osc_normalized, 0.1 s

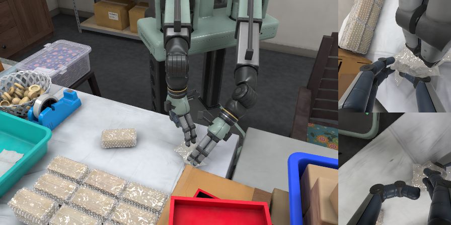R 470 -345 34, 4 1 -100, 97 23 4, 26, tips 0 27 100, 12 70 146, -12 70 146. L 597 -343 22, 18 -74 -64, -69 37 -62, 0, tips 0 8 146, 12 -7 147, -12 -5 148. Camera 1093 -623 692, -71 28 -65, 37 93 -1

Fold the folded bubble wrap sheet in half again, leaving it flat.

[0.002, -0.029, 0.017, -0.008, 0.037, -0.055, 0.60, 0.000, 0.000, 0.000, 0.000, 0.000, 0.000, 0.000, 0.000, 0.000, 0.000, 0.000, 0.000, 0.000, 0.000, 0.000, 1.00, 0.000, 0.000, 0.000, 0.000, 0.000, 0.000, 0.000, 0.000, 0.000]
